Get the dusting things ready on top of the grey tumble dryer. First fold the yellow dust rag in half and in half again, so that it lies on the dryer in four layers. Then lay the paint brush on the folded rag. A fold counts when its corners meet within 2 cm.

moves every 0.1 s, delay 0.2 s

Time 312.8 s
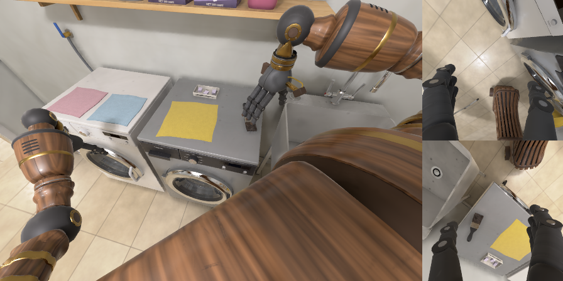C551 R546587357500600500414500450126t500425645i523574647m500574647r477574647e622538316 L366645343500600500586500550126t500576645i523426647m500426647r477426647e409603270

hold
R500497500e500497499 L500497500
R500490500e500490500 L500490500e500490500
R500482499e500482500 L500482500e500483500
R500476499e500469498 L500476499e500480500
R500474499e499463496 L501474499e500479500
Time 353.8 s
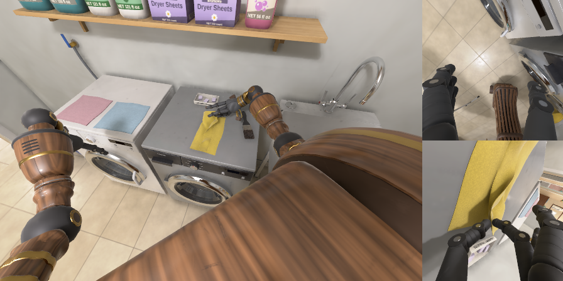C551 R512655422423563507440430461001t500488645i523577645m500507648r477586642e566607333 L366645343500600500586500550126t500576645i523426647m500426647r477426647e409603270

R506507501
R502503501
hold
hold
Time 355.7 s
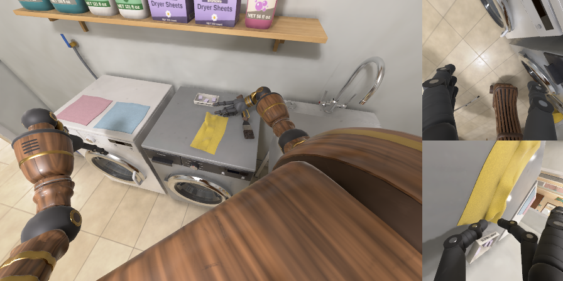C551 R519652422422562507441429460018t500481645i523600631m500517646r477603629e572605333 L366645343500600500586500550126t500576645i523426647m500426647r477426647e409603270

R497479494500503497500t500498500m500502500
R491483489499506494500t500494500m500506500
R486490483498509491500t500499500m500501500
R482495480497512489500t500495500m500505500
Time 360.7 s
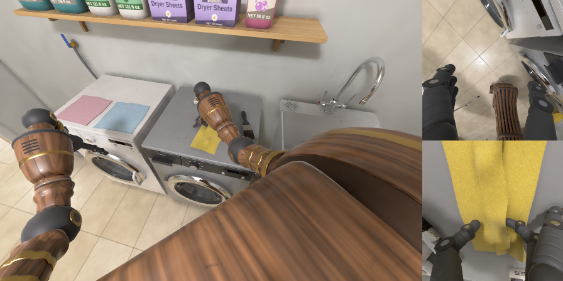C551 R501661407519598501407518532044t500468645i523597634m500530647r477601631e527611329 L366645343500600500586500550126t500576645i523426647m500426647r477426647e409603270

R504496498t500505499i500504497m500494499r500501499
R504496499t500503500i500503497m500499501r500503497
R504496499t500502500i500501499m500497500
R503496499t500505499i500497503m500493498r500501499
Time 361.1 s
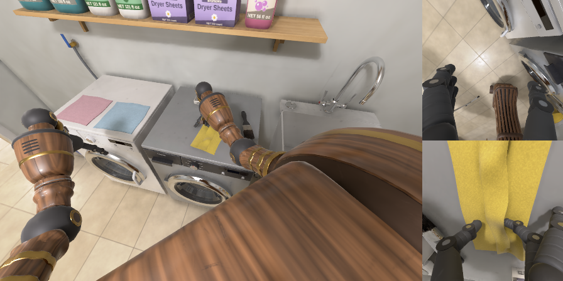C551 R503660406519598501407517532035t500472644i523601630m500525646r477600632e529612329 L366645343500600500586500550126t500576645i523426647m500426647r477426647e409603270

R502497499t500500501i500501500m500499500r500503497
R502499499t500504499i500499501m500494499r500503498
Rt500501501i500501499m500502502r500504496
Rt500503500m500497500r500503497
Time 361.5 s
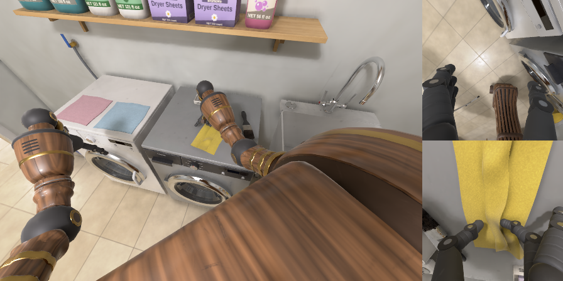C551 R504659406519598501407517532029t500474645i523602630m500521645r477598633e529613328 L366645343500600500586500550126t500576645i523426647m500426647r477426647e409603270

Rt500500501i500503497m500503501r500503498
hold
hold
Ri500503497m500501500
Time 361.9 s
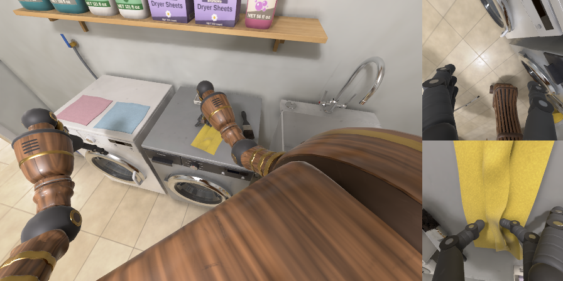C551 R504659406519598501407518532027t500476645i523600631m500521646r477603629e530613328 L366645343500600500586500550126t500576645i523426647m500426647r477426647e409603270

hold
hold
R500499500t500501500i500503498
R500498500501500502500t500504500m500497500
R501498500501500503500t500504499i500502498m500495499r500501499
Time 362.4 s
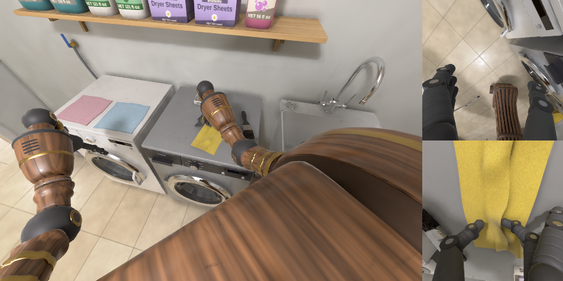C551 R504659406519598501407518532029t500476645i523600631m500523647r477601630e530613329 L366645343500600500586500550126t500576645i523426647m500426647r477426647e409603270

R501497499501500504500t500504500m500497500
R500497499501500504500
R500498500502500504500t500505498i500498502m500494498r500500499
R500498500502500504500t500505500i500501500m500496500r500502498
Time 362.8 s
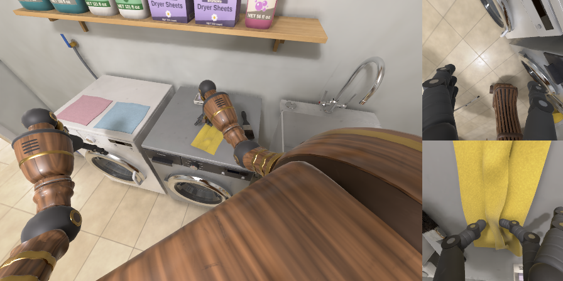C551 R504658406514599503406512532022t500479645i523602629m500519646r477601631e532614328 L366645343500600500586500550126t500576645i523426647m500426647r477426647e409603270

R500498500501500504500t500505500m500496500
R500498500501500504500m500498501
R499499500501500504500t500504501m500497501
R499499500501500503500t500504500m500496500
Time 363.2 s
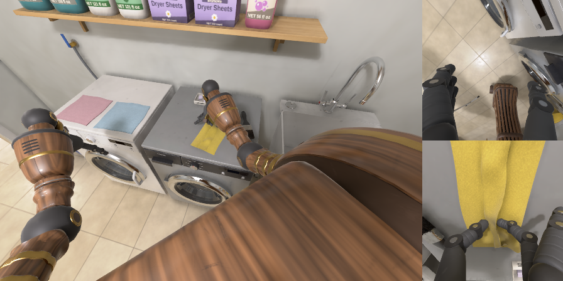C551 R504657406507600505406505532013t500484645i523602630m500515646r477600632e535615327 L366645343500600500586500550126t500576645i523426647m500426647r477426647e409603270

R499499500501500503500t500505500m500495500
Rt500505500m500495500
R500499500500500501500t500505500m500495500
Rt500505500m500495500
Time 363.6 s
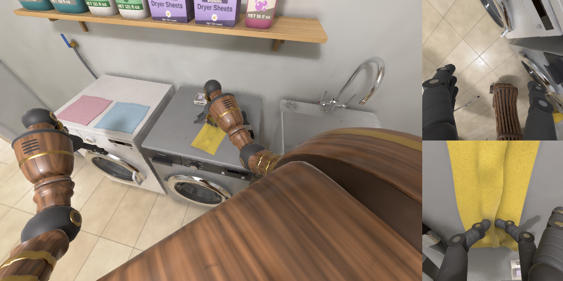C551 R503657406503600506405501532003t500489645i523602630m500510647r477600631e537616326 L366645343500600500586500550126t500576645i523426647m500426647r477426647e409603270

Rt500505500m500495500
Rt500506500m500494500
Rt500507499m500493499
Rt500505498m500493497
